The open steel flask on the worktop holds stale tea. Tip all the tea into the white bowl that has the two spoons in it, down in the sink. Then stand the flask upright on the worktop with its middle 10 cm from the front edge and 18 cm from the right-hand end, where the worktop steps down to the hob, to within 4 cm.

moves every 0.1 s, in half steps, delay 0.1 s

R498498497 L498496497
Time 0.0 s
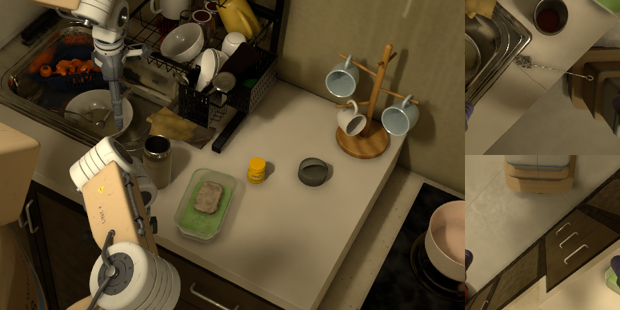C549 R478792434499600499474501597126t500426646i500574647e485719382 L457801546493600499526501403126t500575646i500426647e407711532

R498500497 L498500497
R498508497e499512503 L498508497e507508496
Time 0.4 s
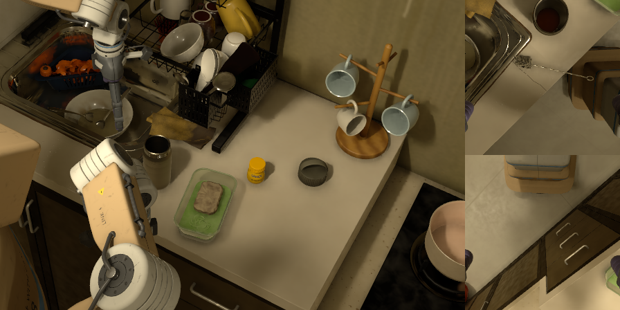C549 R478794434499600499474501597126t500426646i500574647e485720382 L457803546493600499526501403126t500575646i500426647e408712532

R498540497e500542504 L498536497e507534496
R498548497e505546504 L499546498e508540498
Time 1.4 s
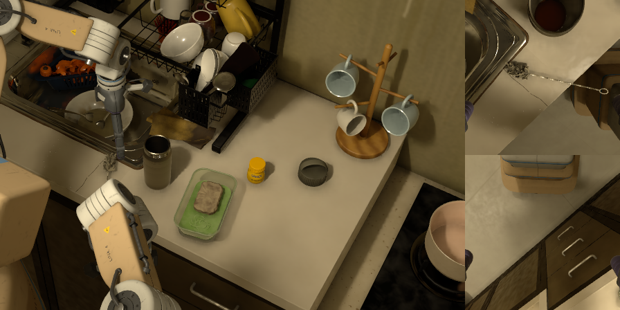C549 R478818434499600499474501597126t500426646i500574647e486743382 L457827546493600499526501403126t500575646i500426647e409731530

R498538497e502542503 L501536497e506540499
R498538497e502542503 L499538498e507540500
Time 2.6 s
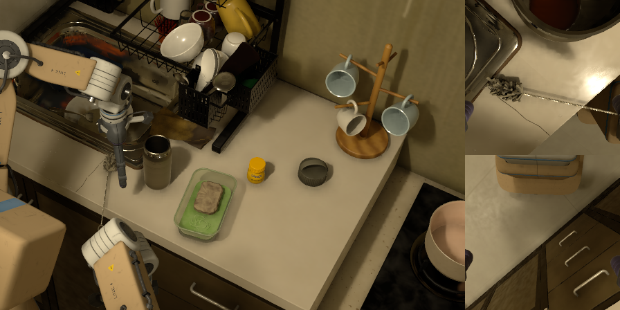C549 R478842434499600499474501597126t500426646i500574647e487768382 L457851545493600499526501403126t500575646i500426647e409755528

hold
hold
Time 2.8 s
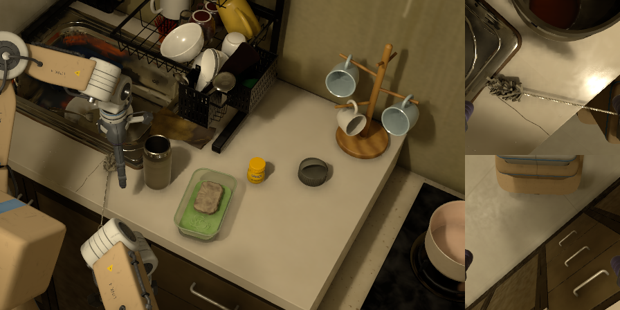C549 R478842434499600499474501597126t500426646i500574647e487768382 L457851545493600499526501403126t500575646i500426647e409756528

hold
hold
L497492511497508490500
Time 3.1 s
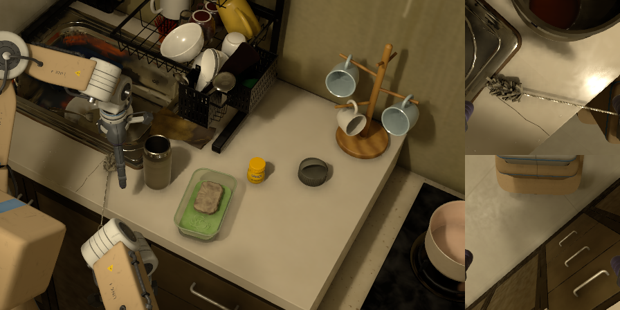C549 R478842434499600499474501597126t500426646i500574647e487769382 L457851545493600499526501403126t500575646i500426647e409756528

L496486525493518481500e451528528
R498498497 L495484531491522475500
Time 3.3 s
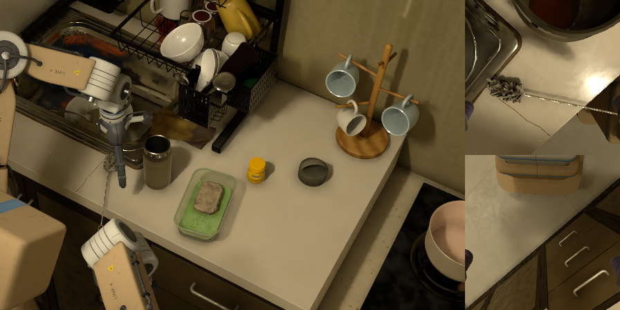C549 R478842434499600499474501597126t500426646i500574647e487769382 L457851547496600498523499403126t500575646i500426647e407756529

L493484532490524474500
L495482528490524471500
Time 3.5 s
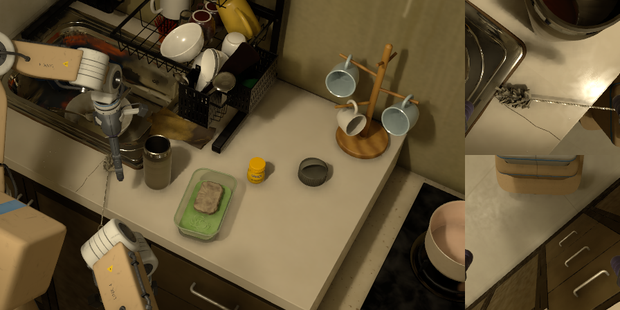C549 R478842434499600499474501597126t500426646i500574647e487769382 L457850550505600494515494401126t500575646i500426647e400760532

L493482525492522470500e451524515
L492482523494520469500
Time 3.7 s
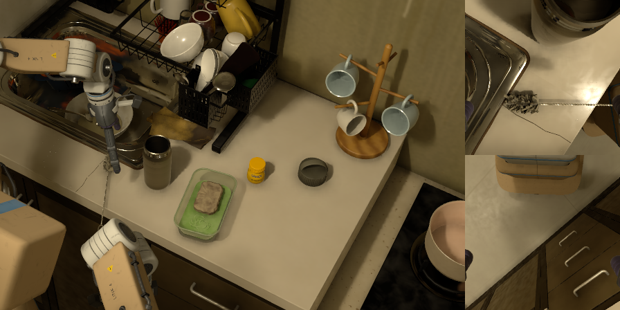C549 R478842434499600499474501597126t500426646i500574647e487769382 L457848554515598490505489401126t500575646i500426647e394763534

L493484520494518469500e465508499
L494484517494518469500e479490487
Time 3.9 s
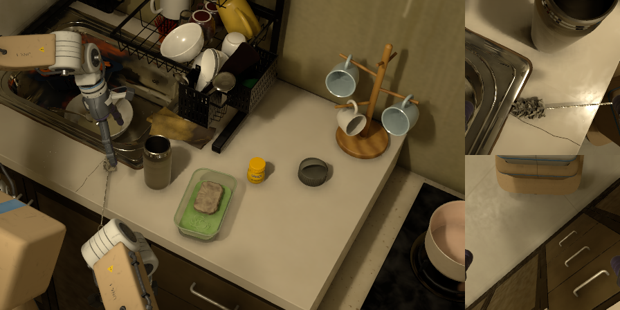C549 R478842434499600499474501597126t500426646i500574647e487769382 L457846557526595486495486401126t500575646i500426647e388766535

L490482515495516468500e481492488
L488482511496514465500e476504495
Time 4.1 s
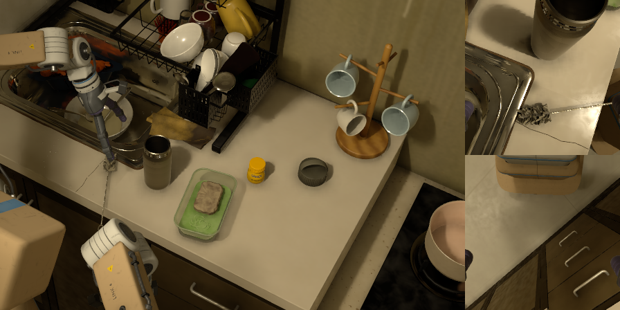C549 R478842434499600499474501597126t500426646i500574647e487769382 L457845559538590480484485402126t500575646i500426647e384764533

L489484509495514464500
L490484503495512464500
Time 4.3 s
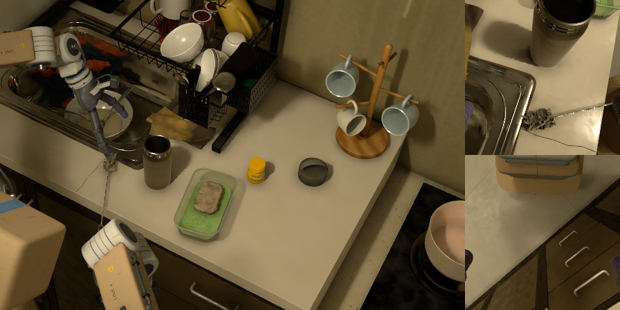C549 R478842434499600499474501597126t500426646i500574647e487769382 L456844560546586477479486403126t500575646i500426647e382764532

L491484501497510463500
L491484496499508462500
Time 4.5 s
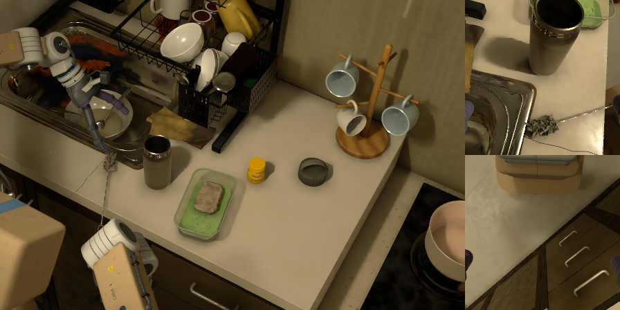C549 R478842434499600499474501597126t500426646i500574647e487769382 L455842561556579474473487405126t500575646i500426647e378767533

L489486493498506460500
L489486488496504461500e471536510
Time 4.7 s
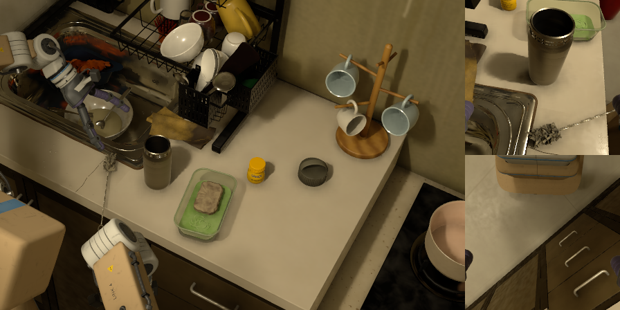C549 R478842434499600499474501597126t500426646i500574647e487769382 L455840561566570471468491406126t500575646i500426647e374769533

L489486485498502464500e477532508
L490488483500500468500e481528507
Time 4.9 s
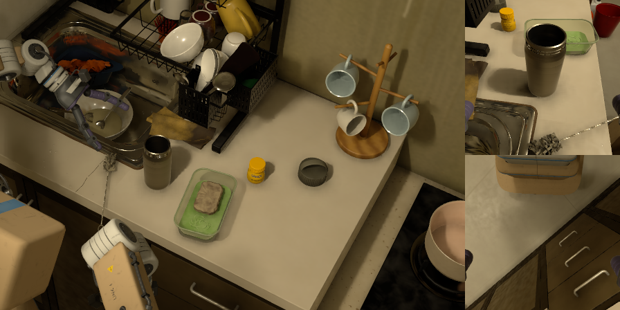C549 R478842434499600499474501597126t500426646i500574647e487769382 L454839560575559470466495406126t500575646i500426647e371773534

L492490482500500472500
L496492489500500484500e494516506
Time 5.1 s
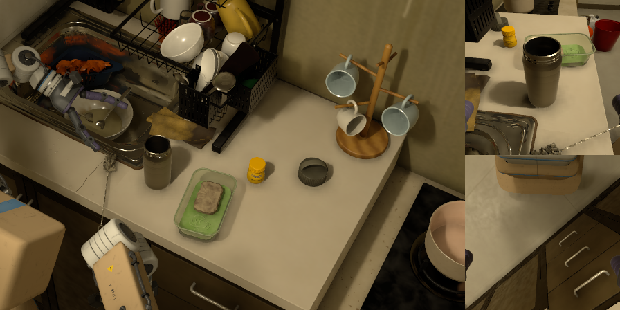C549 R478842434499600499474501597126t500426646i500574647e487769382 L454838558583548470466501406126t500575646i500426647e367776534

hold
L498498497
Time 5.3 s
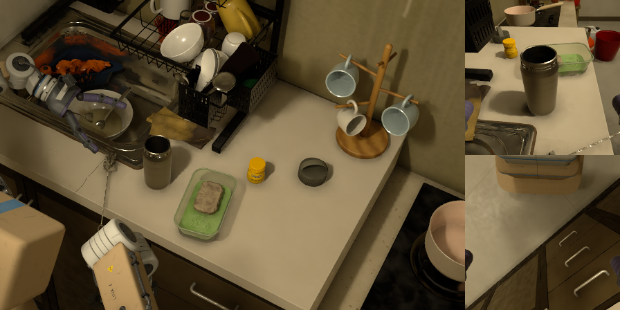C549 R478842434499600499474501597126t500426646i500574647e487769382 L454837557585544470466502406126t500575646i500426647e367776534

hold
L501498497t500495500i500505500
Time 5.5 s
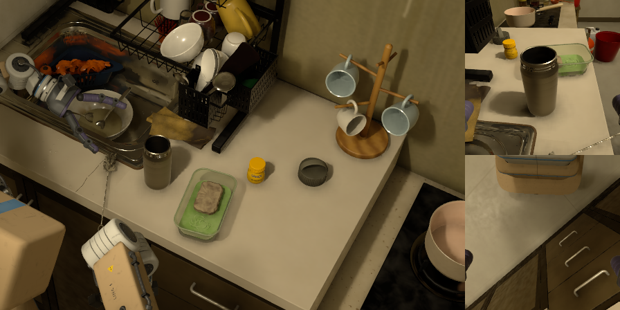C549 R478842434499600499474501597126t500426646i500574647e487769382 L454837557585544470466502406126t500575646i500426647e368776534

L514508492e517504513
L530518488t500495500i500505500e535502521
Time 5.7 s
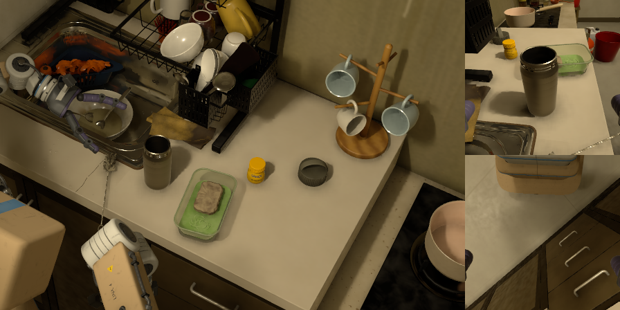C549 R478842434499600499474501597126t500426646i500574647e487769382 L454837557585544470466502406126t500572646i500429647e368777534

L549530481t500496500i500504500e558502529
L565538477i500504500e575504533
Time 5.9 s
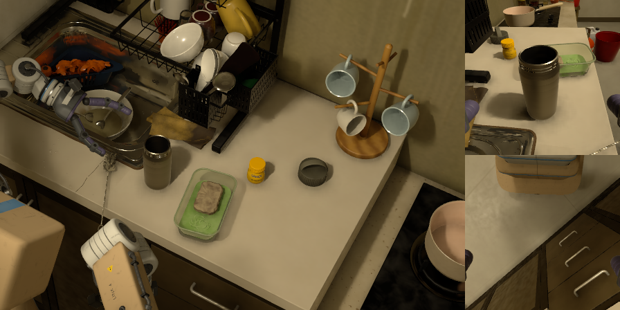C549 R478842434499600499474501597126t500426646i500574647e487769382 L458840556585544470465502406121t500569646i500432647e371776536

L568542475t500499501i500504501e582510534
L568542475t500489503i500519503e580516530
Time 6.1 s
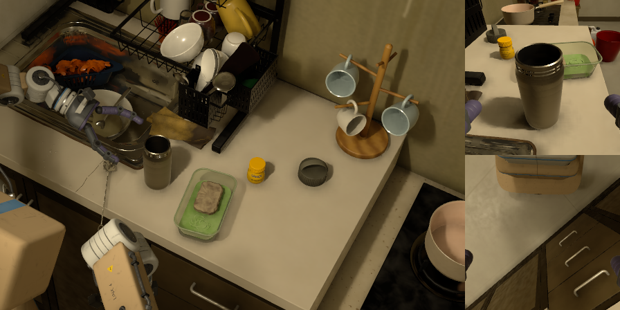C549 R478842434499600499474501597126t500426646i500574647e487769382 L468847553584544469465502406116t500567646i500435647e384777541

L559536478t500497501i500506501e570520525
L551532480t500489502i500518502e559522519
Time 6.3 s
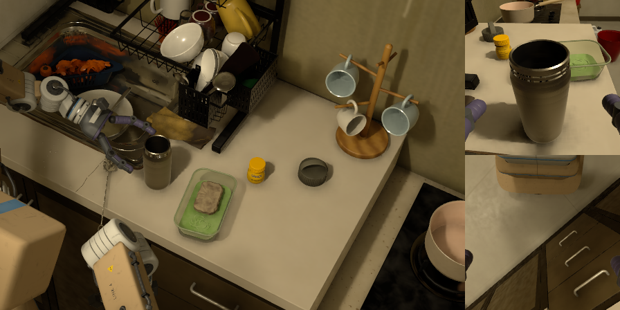C549 R478842434499600499474501597126t500426646i500574647e487769382 L474850551584544469465502406104t500562648i500442649e388778543

L537522484t500505498i500490498e542520513
L524512489t500505498
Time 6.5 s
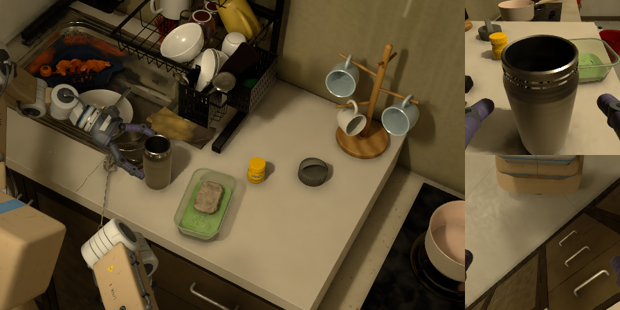C549 R478842434499600499474501597126t500426646i500574647e487769382 L479854549585544469465502406095t500559649i500448649e395780545

L510504494e515508505
Li500494498
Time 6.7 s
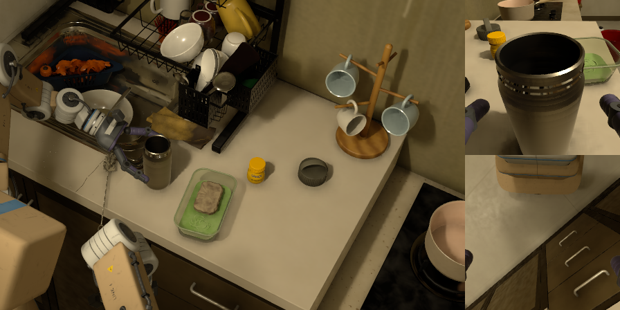C549 R478842434499600499474501597126t500426646i500574647e487769382 L481855549585544470465502406110t500564647i500438648e397781546

hold
L498496497
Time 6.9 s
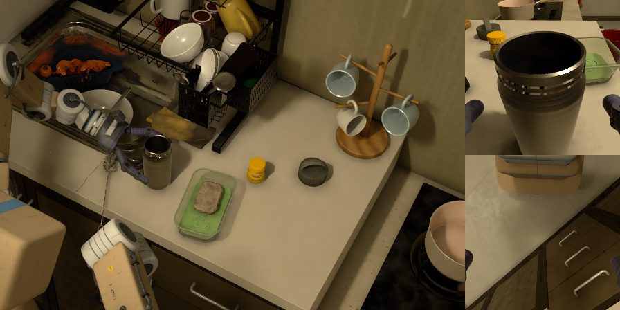C549 R478842434499600499474501597126t500426646i500574647e487769382 L481855549585544470465502406114t500565646i500435647e398781546

Lt500492500i500504500
Lt500494500i500505500
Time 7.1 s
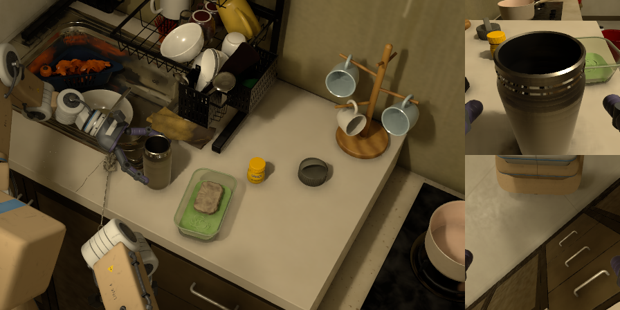C549 R478842434499600499474501597126t500426646i500574647e487769382 L481855549585544470465502406114t500566646i500435647e398781546

Li500505500
Lt500499500i500505500
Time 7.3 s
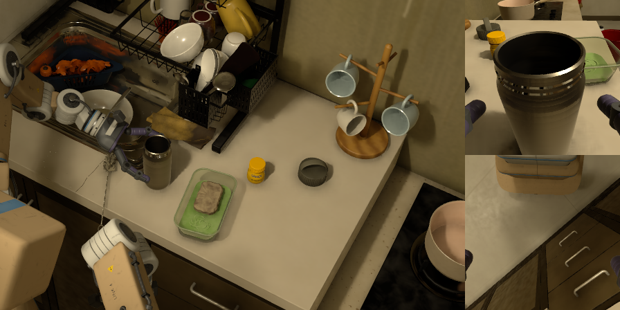C549 R478842434499600499474501597126t500426646i500574647e487769382 L481855549585544470466502406104t500560646i500439647e398781546

Li500505500
Lt500499500i500505500
Lt500498500i500505500
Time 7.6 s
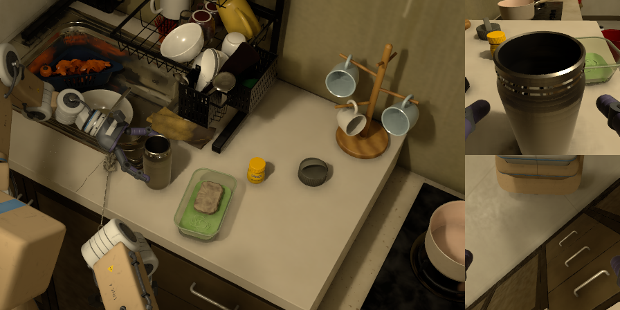C549 R478842434499600499474501597126t500426646i500574647e487769382 L481855549585544470466502406098t500559646i500444647e398781546

Lt500497500i500505500
Lt500497500i500505500
Lt500497500i500505500
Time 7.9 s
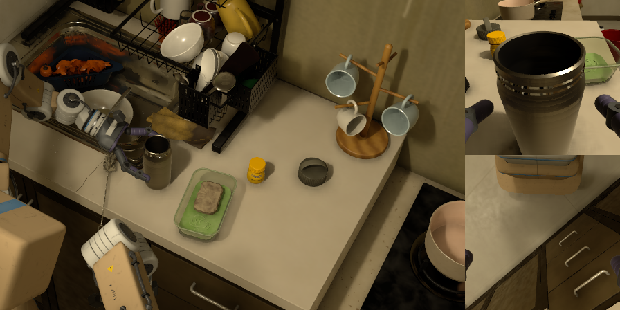C549 R478842434499600499474501597126t500426646i500574647e487769382 L481855549585544470466502406095t500558646i500446647e398781546

Lt500497500i500505500
Lt500497500i500505500
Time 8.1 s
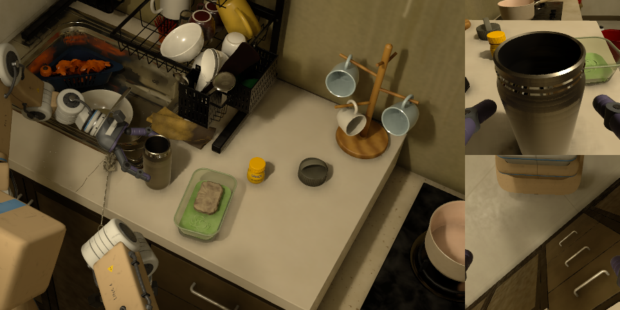C549 R478842434499600499474501597126t500426646i500574647e487769382 L481855549585544470466502406090t500556646i500449646e398781546

Lt500496500i500505500
Lt500496500i500505500
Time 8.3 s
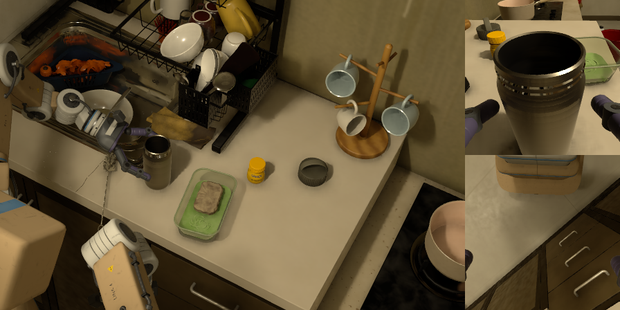C549 R478842434499600499474501597126t500426646i500574647e487769382 L481855549585544470466502406086t500554646i500452646e398781546

Lt500496500i500505500
Lt500496500i500505500
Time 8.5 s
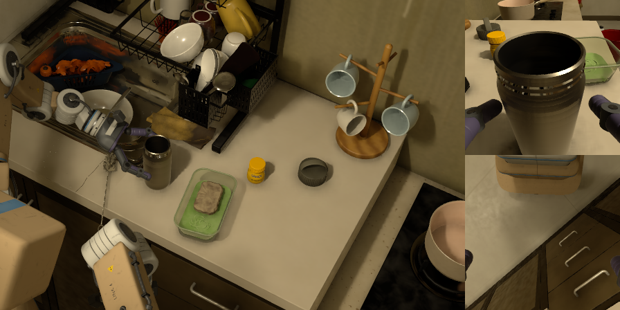C549 R478842434499600499474501597126t500426646i500574647e487769382 L481855549585544470466502406081t500551646i500455646e398781546

Lt500496500i500505500
Lt500496500i500505500
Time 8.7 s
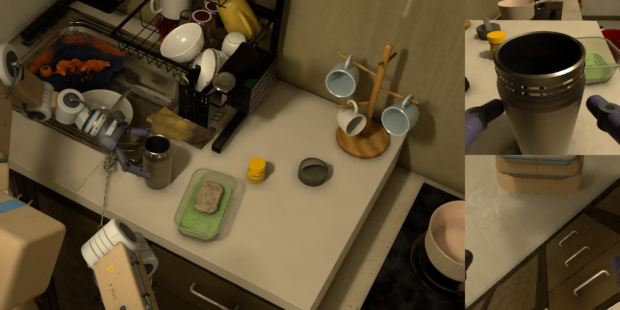C549 R478842434499600499474501597126t500426646i500574647e487769382 L481855549585544470466502406076t500549646i500457646e398781546

Lt500497500i500505500
Lt500497500i500505500
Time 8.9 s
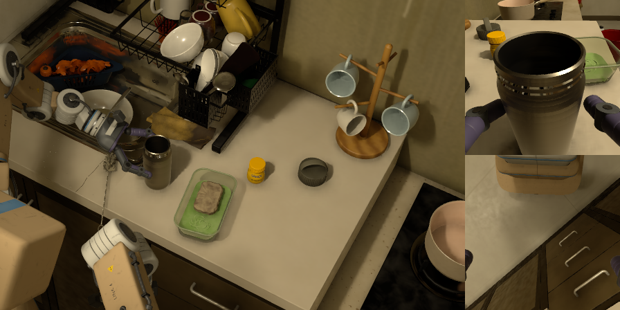C549 R478842434499600499474501597126t500426646i500574647e487769382 L481855549585544470466502406070t500547646i500460646e398781546

Lt500497500i500500501
Lt500496500i500499500
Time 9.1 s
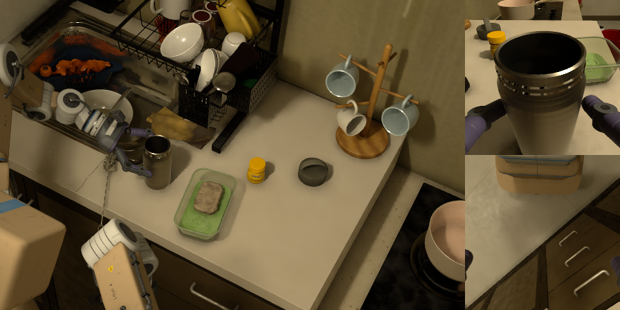C549 R478842434499600499474501597126t500426646i500574647e487769382 L481855549585544470466502406068t500545646i500461647e398781546

Lt500496500
Lt500495500
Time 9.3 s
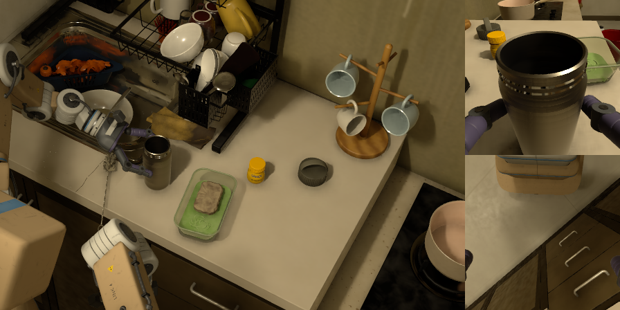C549 R478842434499600499474501597126t500426646i500574647e487769382 L481855549585544470466502406066t500543646i500461647e398781546

Lt500495500
Lt500491499i500515498
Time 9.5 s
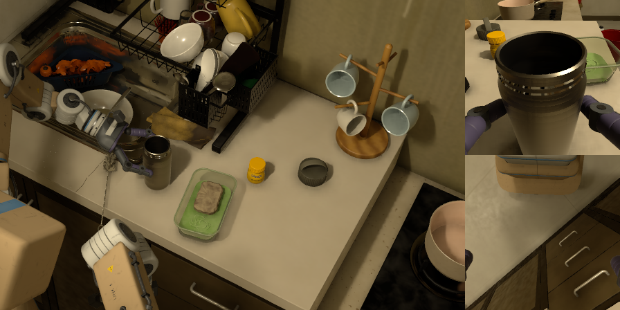C549 R478842434499600499474501597126t500426646i500574647e487769382 L481855549585544470465502406064t500541646i500460647e398781546

Lt500481496i500530493
Lt500473493i500541487
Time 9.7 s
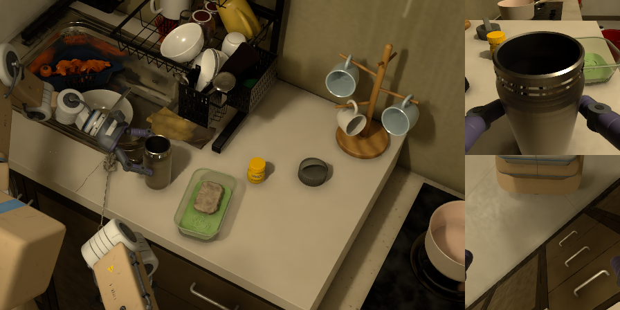C549 R478842434499600499474501597126t500426646i500574647e487769382 L481855549585544470465502406062t500539646i500461647e398781546

L498494497
L497482499t500471492i500541486
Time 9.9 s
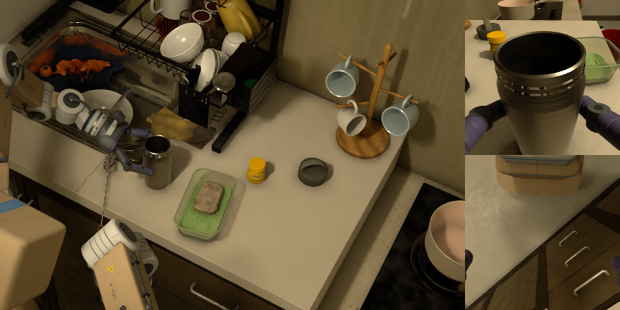C549 R478842434499600499474501597126t500426646i500574647e487769382 L481855549585544470466502406059t500538646i500463646e398781546

L497468499t500472492
L491452501500498500500
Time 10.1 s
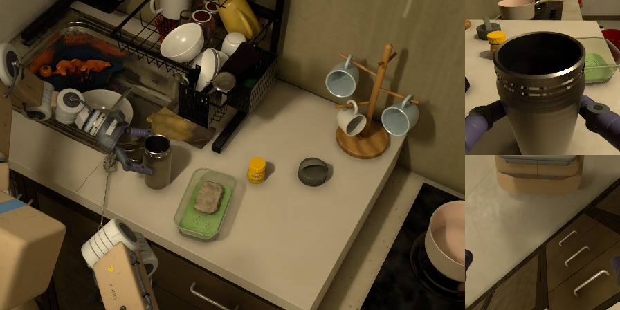C549 R478842434499600499474501597126t500426646i500574647e487769382 L481854549585544470466502406059t500538646i500463646e398780546

L481446507498494501500
L465456520497482499500
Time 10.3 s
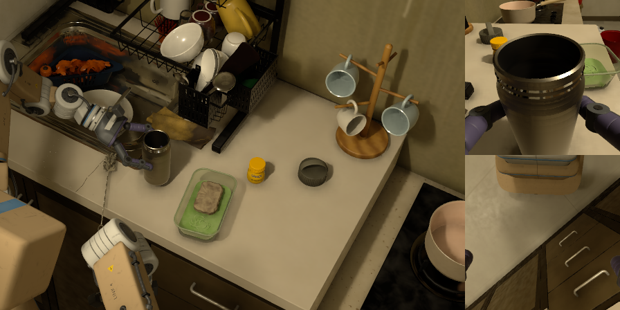C549 R478842434499600499474501597126t500426646i500574647e487769382 L481850549585544471466502406059t500538646i500463646e398776544

L451472535496470500500
L448482542494466501500
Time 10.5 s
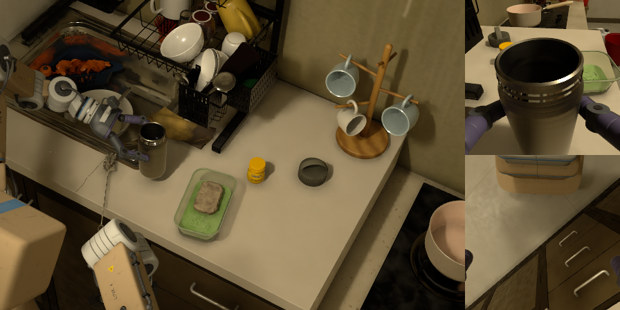C549 R478842434499600499474501597126t500426646i500574647e487769382 L477845552586544476472501404059t500538646i500462646e395772541

L451486542495466503500
L452488541494464501500
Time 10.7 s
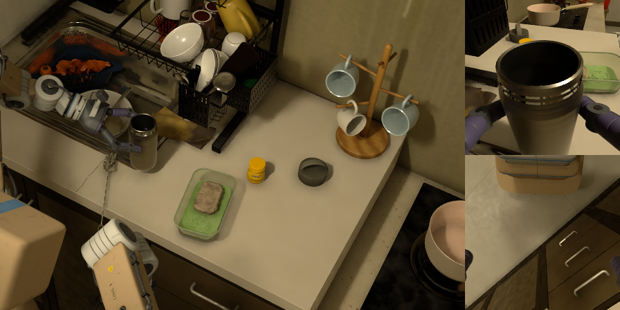C549 R478842434499600499474501597126t500426646i500574647e487769382 L471843557589544486485498401059t500538646i500462646e392769539

L453492543494464501500
L457494546493466500500e492494493
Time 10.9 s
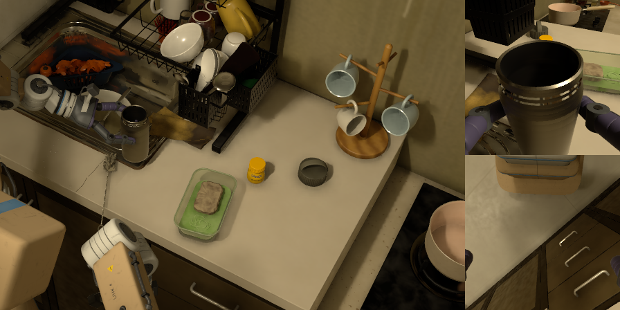C549 R478842434499600499474501597126t500426646i500574647e487769382 L466842562589545497499496400059t500538646i500462646e390767537

L461494545490466499500
L466496545486466499500
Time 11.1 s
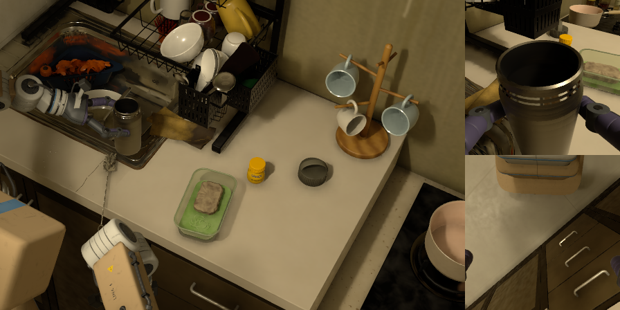C549 R478842434499600499474501597126t500426646i500574647e487769382 L462842567589545507512493401059t500538646i500462646e388766536

L468498544485466497500
L472500539485468497500
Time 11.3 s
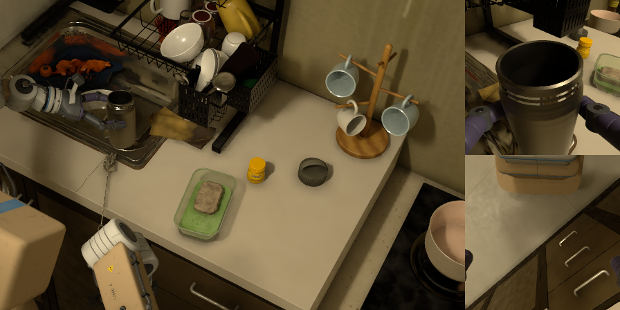C549 R478842434499600499474501597126t500426646i500574647e487769382 L458842573588545516524487404059t500538646i500462646e387765535

L474502536482470497500
L477504536480470493500
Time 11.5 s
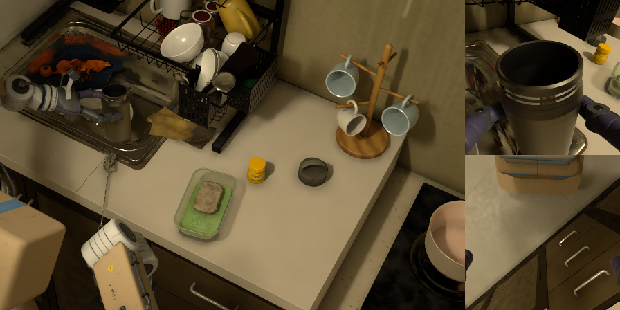C549 R478842434499600499474501597126t500426646i500574647e487769382 L455843578586545524536481408059t500538646i500462646e386765534

L480506533480472493500
L480506533479472491500
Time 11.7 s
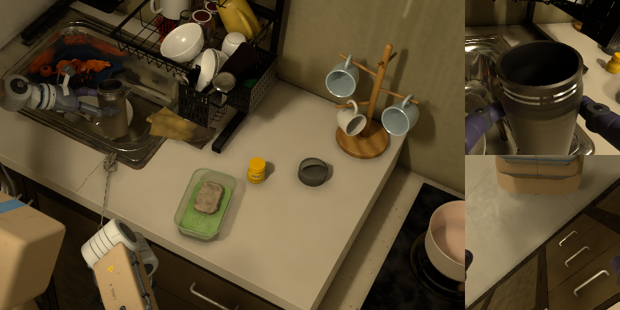C549 R478842434499600499474501597126t500426646i500574647e487769382 L452843582584545530545473415059t500538646i500462646e385766535

L481506532478472490500
L482508529478474490500
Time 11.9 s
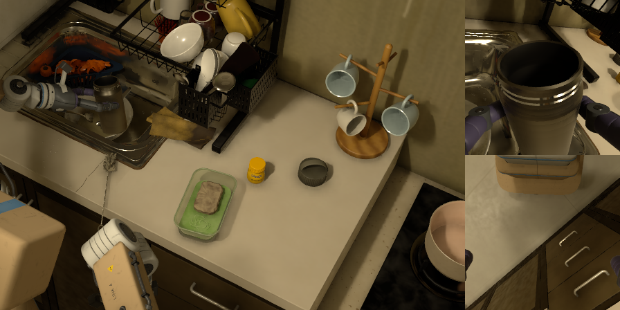C549 R478842434499600499474501597126t500426646i500574647e487769382 L450844586582546535553465423059t500538646i500462646e384767535

L483510526478474490500
L485512527477474488500
